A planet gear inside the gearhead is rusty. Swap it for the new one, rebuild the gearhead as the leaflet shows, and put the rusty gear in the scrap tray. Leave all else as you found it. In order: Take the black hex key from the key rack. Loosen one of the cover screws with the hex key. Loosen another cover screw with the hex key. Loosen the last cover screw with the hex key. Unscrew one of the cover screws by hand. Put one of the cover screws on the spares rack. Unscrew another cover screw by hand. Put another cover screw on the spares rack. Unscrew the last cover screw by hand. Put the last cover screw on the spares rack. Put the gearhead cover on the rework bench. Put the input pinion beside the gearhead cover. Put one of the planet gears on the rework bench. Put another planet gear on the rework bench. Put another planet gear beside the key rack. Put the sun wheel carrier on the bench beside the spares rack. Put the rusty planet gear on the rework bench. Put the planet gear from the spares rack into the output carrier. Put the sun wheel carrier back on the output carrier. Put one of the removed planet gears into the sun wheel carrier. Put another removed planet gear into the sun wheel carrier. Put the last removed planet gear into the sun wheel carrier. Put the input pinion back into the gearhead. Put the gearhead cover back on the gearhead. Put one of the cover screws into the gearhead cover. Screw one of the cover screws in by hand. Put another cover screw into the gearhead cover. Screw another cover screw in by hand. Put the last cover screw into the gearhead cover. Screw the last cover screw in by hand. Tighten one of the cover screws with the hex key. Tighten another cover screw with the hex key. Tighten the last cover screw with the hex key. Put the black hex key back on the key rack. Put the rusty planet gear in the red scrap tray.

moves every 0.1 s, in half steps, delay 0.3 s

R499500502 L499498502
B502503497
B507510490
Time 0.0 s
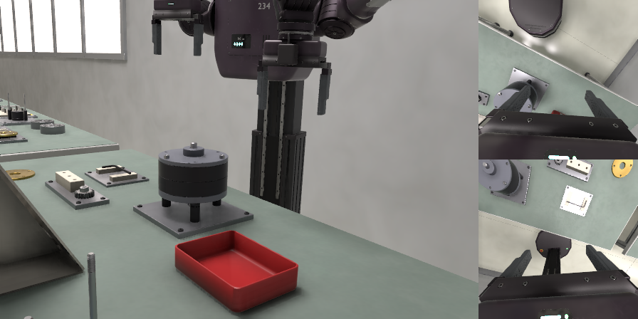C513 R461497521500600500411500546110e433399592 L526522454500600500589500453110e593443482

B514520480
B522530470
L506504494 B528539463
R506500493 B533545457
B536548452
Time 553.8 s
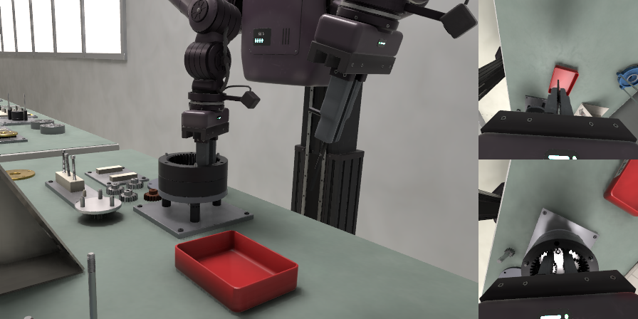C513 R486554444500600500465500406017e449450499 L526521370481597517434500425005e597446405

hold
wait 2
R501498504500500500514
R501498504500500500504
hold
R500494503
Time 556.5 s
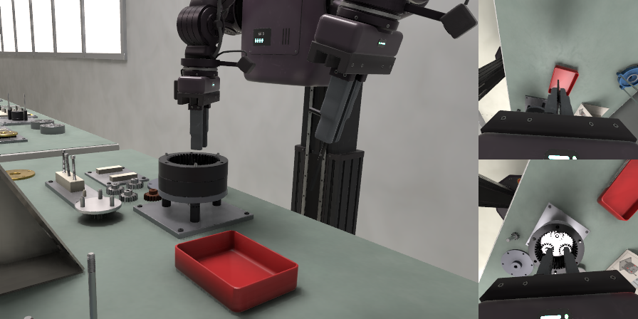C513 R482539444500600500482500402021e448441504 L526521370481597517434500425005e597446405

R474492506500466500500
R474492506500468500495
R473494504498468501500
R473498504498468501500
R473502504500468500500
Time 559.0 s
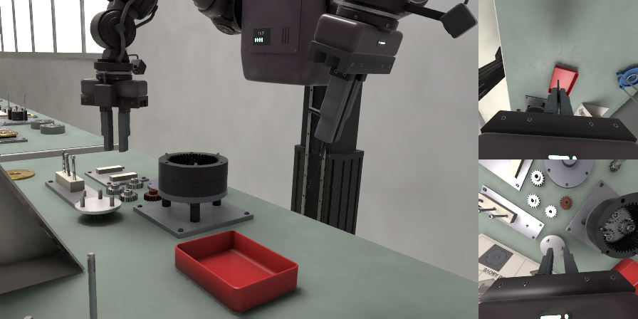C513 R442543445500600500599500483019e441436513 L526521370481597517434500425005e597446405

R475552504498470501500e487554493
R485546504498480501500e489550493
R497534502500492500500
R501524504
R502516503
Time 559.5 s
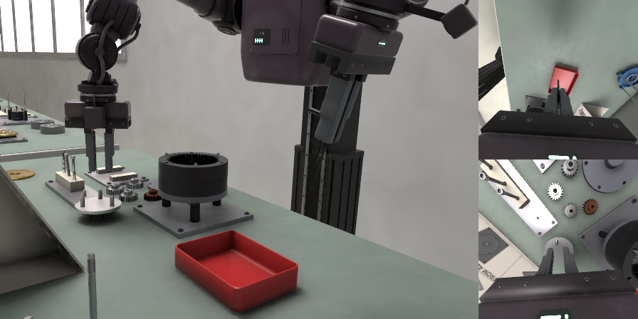C513 R435554446500600500599500513019e437447512 L526521370481597517434500425005e597447405

R500508503
hold
R501498504
hold
R501498502500500500503
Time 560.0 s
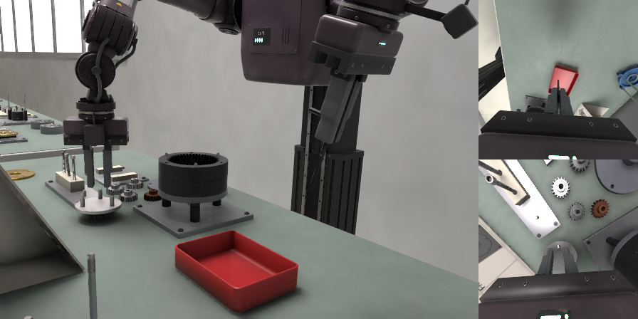C513 R435561445500600501599500517019e437453511 L526521370480597517434500425005e598446405

R501500502
R504504502
R502508503
R501510504498500501495
R501508504
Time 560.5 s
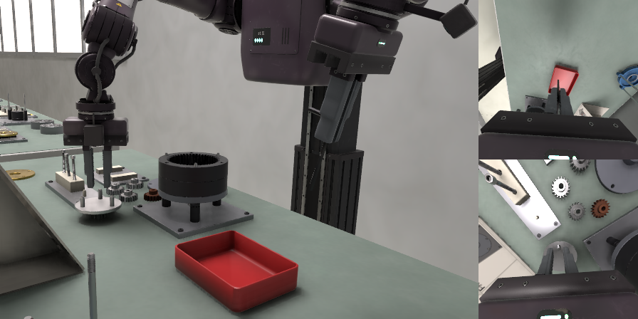C513 R435561445500600501599500517019e437453511 L526521370481597517434500425005e597446405

R501508504
R500510503499500498505
R501510502e499522496
R501510502500500500500
R501510504e502522496
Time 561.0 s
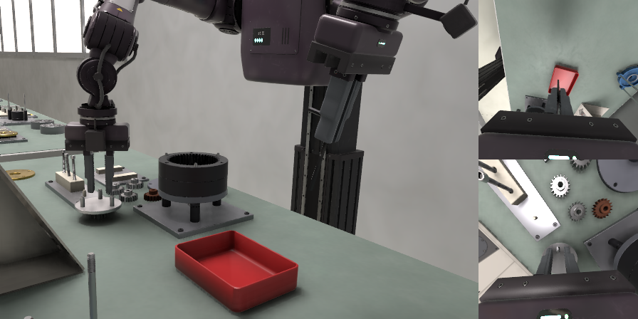C513 R435563446500600500599500517018e437454511 L526521370481597517434500425005e597446405

hold
hold
hold
hold
hold
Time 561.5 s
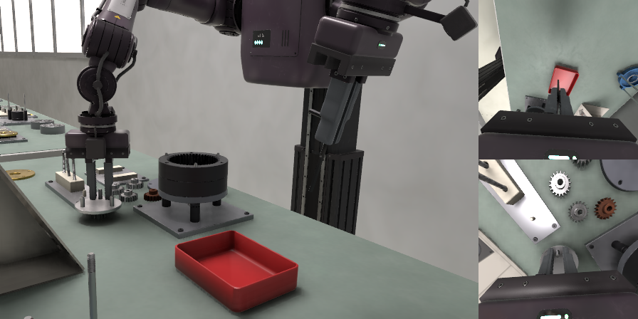C513 R435567446500600500599500517017e436459511 L526521370481597517434500425005e598447405

hold
R500500503
R498500501500500500483
hold
hold
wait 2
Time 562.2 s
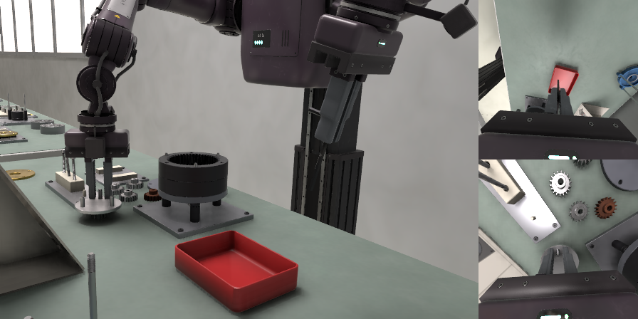C513 R435566445500600500599500517017e436458511 L526521370481597517434500425005e597447405

hold
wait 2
R500494503
R500488503
R500482503
R501478504
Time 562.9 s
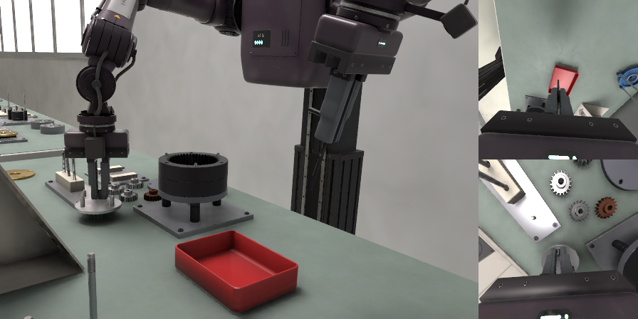C513 R435566445500600500599500517007e436458511 L526521370481597517434500425005e597447405

R501468504
R500456503
R501448502
R502444503
R500440503
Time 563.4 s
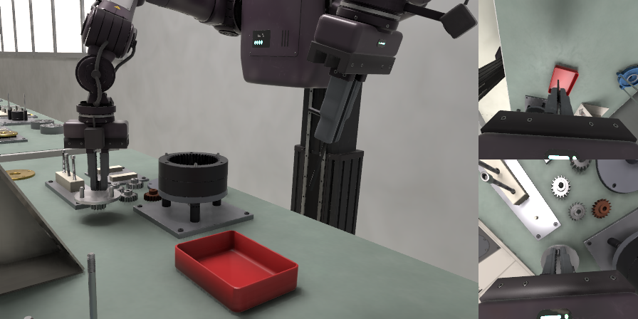C513 R435561445500600501599500517007e436456512 L526521370481597517434500425005e597447405

R502440503
R507442505
R513446507
R523448507
R529450507
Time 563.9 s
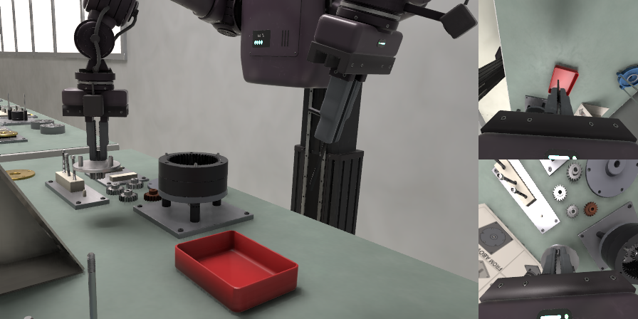C513 R435547445500600500599500517007e436447515 L526521370481597517434500425005e597447405

R530452509
R533454509
R540466509
R546480512
R551490513
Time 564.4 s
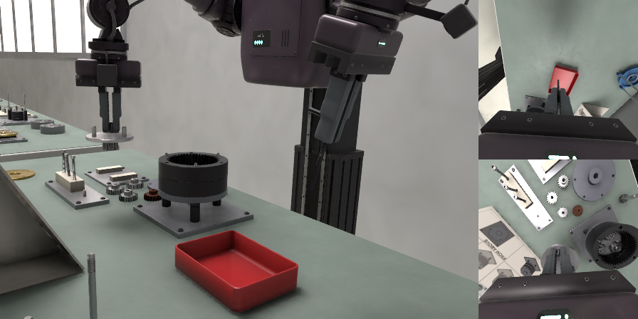C513 R442533447500600501599500517007e437440518 L526521370481597517434500425005e597447405

R556496512
R557498511
R556498512
R556496512e510496490
R556496512
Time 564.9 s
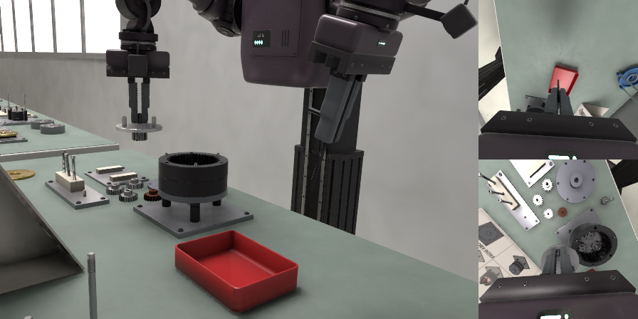C513 R455529449500600501599500517007e438437519 L526521370481597517434500425005e597447405

R556496512
R556498512499500498500
R552498510
R546500509
R527508509
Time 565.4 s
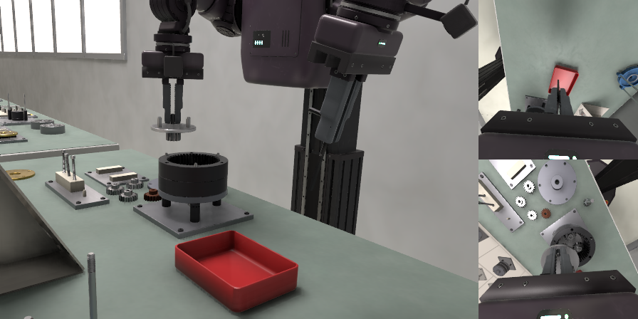C513 R471529452500600500599500517007e440436516 L526521370481597517434500425005e597447405

R509516505
R500514503
R498510504
R500504503
hold
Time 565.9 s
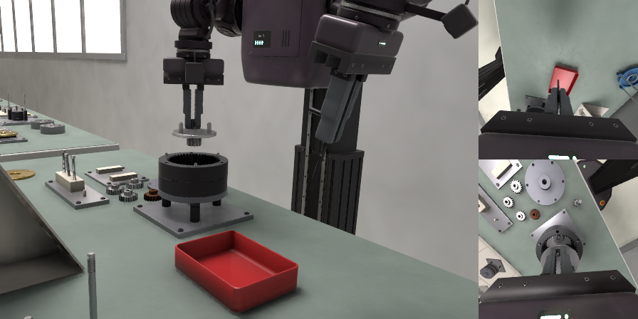C513 R478532453500600500599500517007e441438513 L526521370480597517434500425005e597447405

hold
hold
R501500502
R501504502498502501500
R501510502498504501500
R503514500
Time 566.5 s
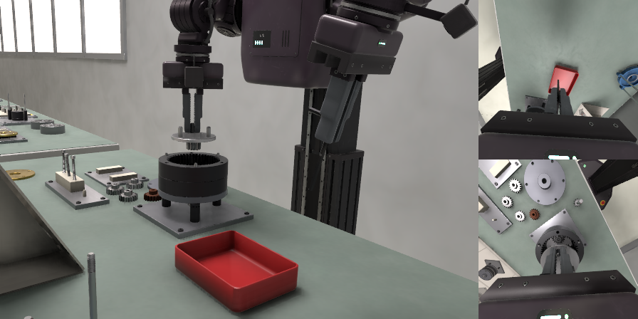C513 R478534453501600500599499517007e441439513 L526521370481597517434500425005e597447405

R501516502499502498500
R500518503
R500518503
R501518504
R502520503
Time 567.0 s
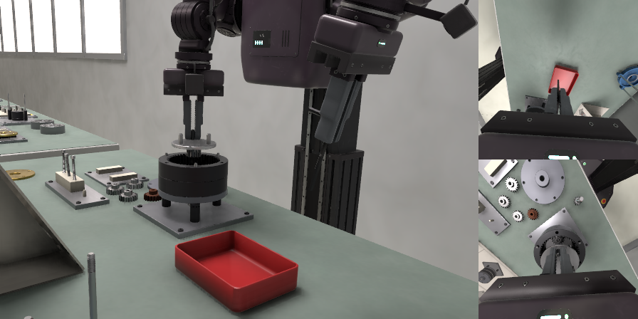C513 R479537452500600500599500515007e441441511 L526521370481597517434500425005e597447405

R502520503
R500514503
R500510503
R501508504
R501504504
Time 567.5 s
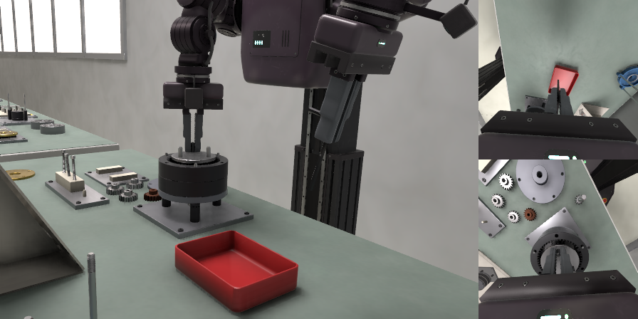C513 R479544452501600500599499515007e441445510 L526521370481597517434500425005e597447405

R500500503
hold
hold
hold
R500498503
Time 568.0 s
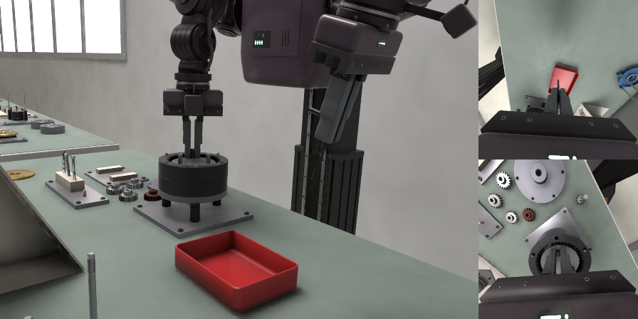C513 R479546452501600500599499515007e441446509 L526521370481597517434500425005e597447405

R500500503
R501502502
R502502503
R501502504
R501502504
R500502503
R500502503
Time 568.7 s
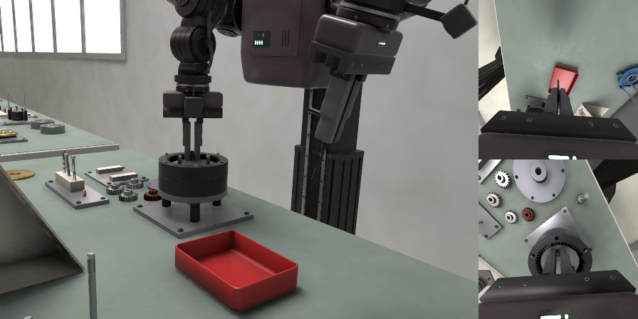C513 R479547452501600500599499515007e441447509 L526521370481597517434500425005e597447405

R500502503
hold
R500500503
R502500503
R502500503
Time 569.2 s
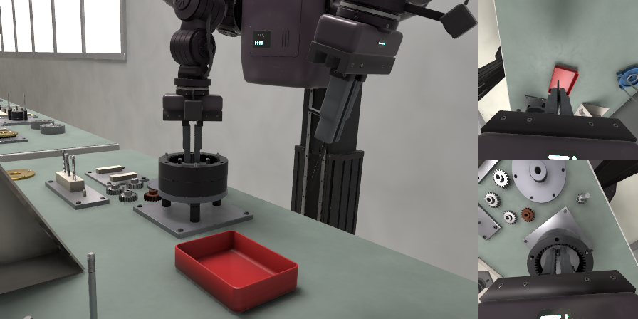C513 R479549452501600500599499515007e441448509 L526521370481597517434500425005e597447405

R500500503
R500500503
R500500503
hold
R502500503
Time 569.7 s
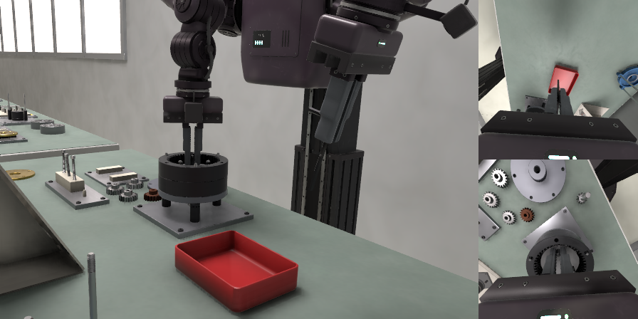C513 R479550452501600500599499515007e441448508 L526521370481597517434500425005e597447405

R502500503
R500496503
R500496503
hold
hold
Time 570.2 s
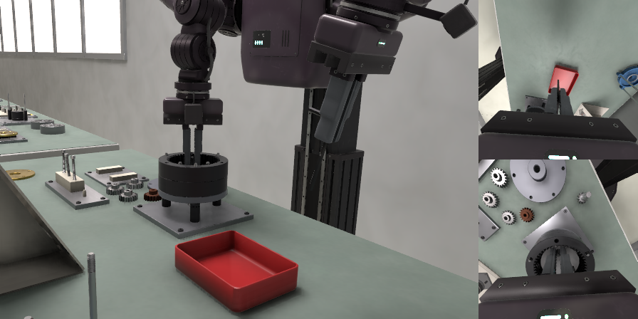C513 R479550452500600500599500515007e441449508 L526521370481597517434500425005e597447405

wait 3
R500500503500500500514
R500500503500500500509
hold
hold
R501498504
R501494504
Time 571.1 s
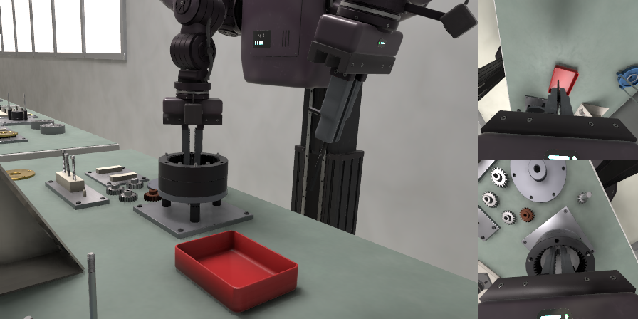C513 R479550452500600500599500515017e441449508 L526521370480597517434500425005e597447405

R501490504
R500484503
R500478503
R501474504500500500504
R502470503
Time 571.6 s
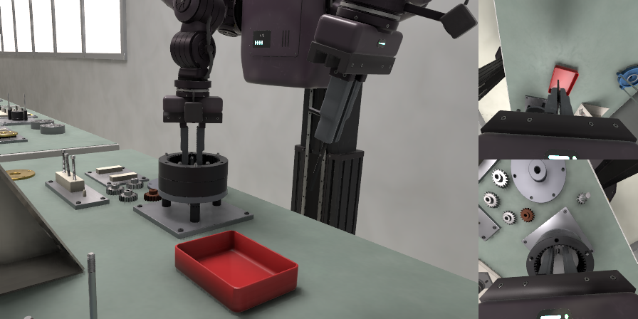C513 R479549452501600500599499515016e441448509 L526521370481597517434500425005e597447405

R501468502
R500472503500500500503
R500478503
R500484503
R501490504
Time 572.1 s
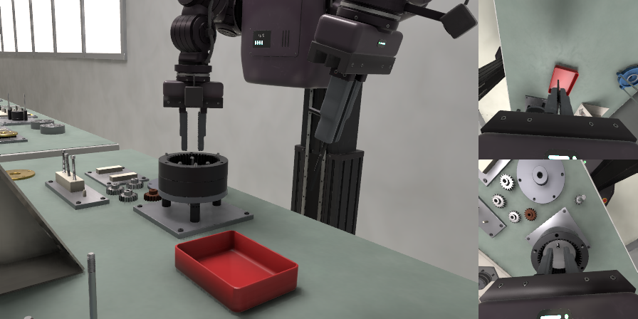C513 R479542452500600500599499515023e441445510 L526521370481597517434500425005e597447405

R501496504
hold
R500500503
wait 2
R488498517
R473498534498498501504
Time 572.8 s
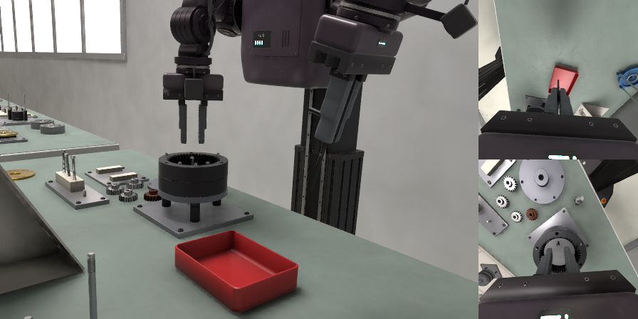C513 R479539452501600500599499515023e441443511 L526521370481597517434500425005e597447405

R453498550
R440498563500498500500
R436496567
R437500566500498500497
R442520562e475502561
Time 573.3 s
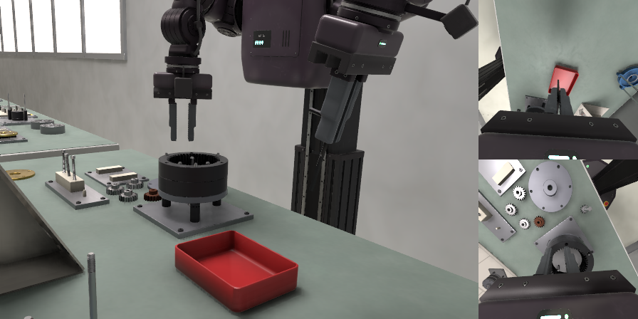C513 R471539460500600500599500516027e436442518 L526521370480597517434500425005e597447405

R444540558
R444546552500500500507
R444548552
R444550555
R449548551
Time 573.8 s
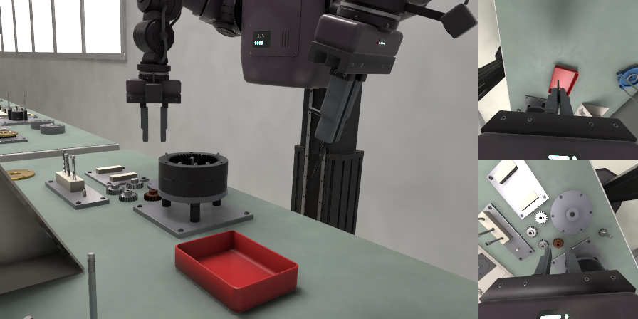C513 R456543475500600500599500517026e427443537 L526521370480597517434500425005e597447405

R465546536
R483544517
R495544507
R501540502
R502532503
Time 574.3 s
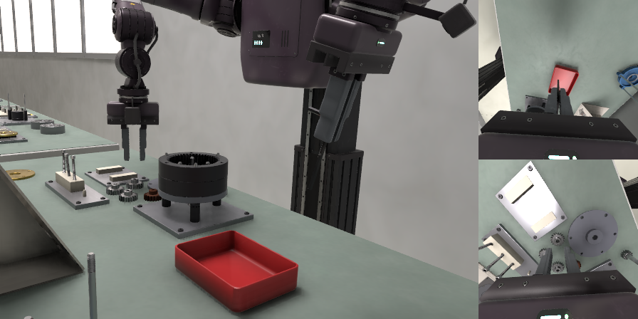C513 R441558488501600499599500517024e422450549 L526520371481597517434500425005e597447405

R500524503
R500512503
hold
hold
hold
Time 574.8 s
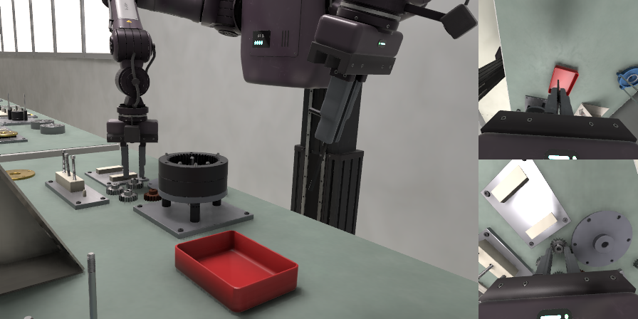C513 R441567488500600500599500517024e421456547 L526521370481597517434500425005e597447405

hold
R501500502
R503502500
R503504500
R503506500
R501506502
R500506503
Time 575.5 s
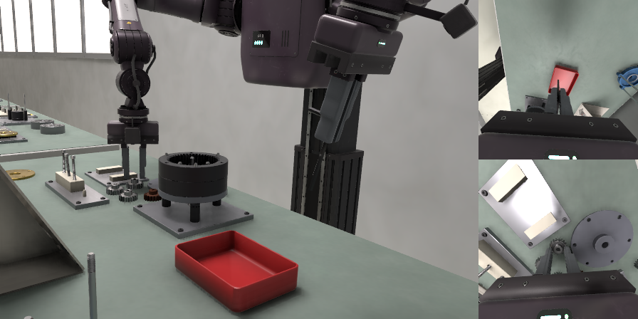C513 R442568487500600500599500517024e421456546 L526521370481597517434500425005e597447405

R500506503e499512496
R500508503
R500506503e499516498
hold
hold
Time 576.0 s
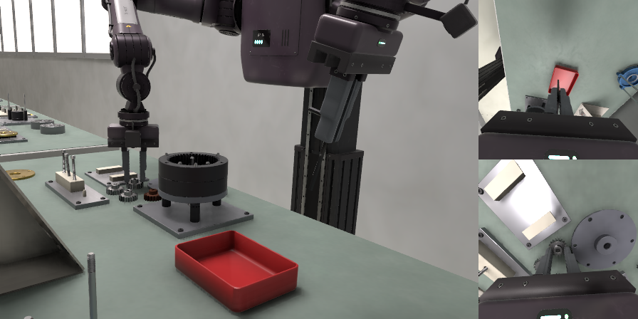C513 R442570487500600500599500517024e421458546 L526520370481597517434500425005e597447405

hold
R500500503500500500476
hold
hold
hold
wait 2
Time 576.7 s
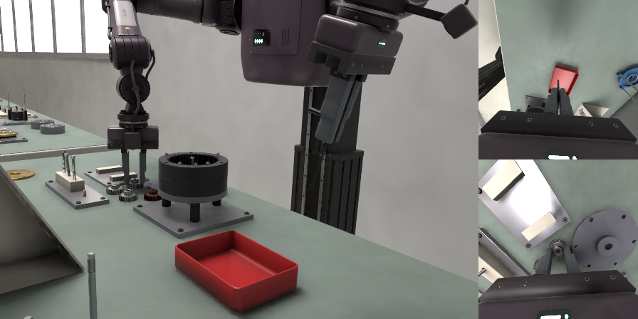C513 R442570487500600500599500517019e421460546 L526521370481597517434500425005e597447405

R501490504
R501478504
R501466502
R504456499
R517440486
R531430475
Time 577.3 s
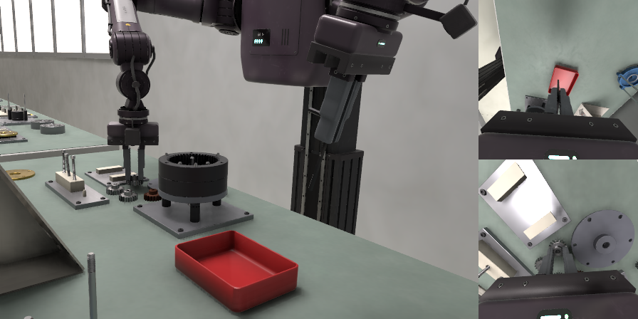C513 R442567487500600500599500517017e421458547 L526521370481597517434500425005e597447405

R536426468
R539426466
R544436462
R549446458
R552456453e527474440
